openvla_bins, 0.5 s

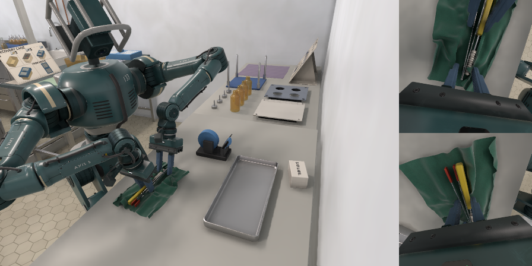R -172 174 833, 18 71 68, -89 -18 42, 24. L -124 131 914, -8 98 19, -91 -15 38, 32. Base. Camera 1440, -5 -88 -48

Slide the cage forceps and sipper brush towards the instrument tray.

127 124 125 137 129 124 42 128 128 128 128 128 128 73 128 128 128
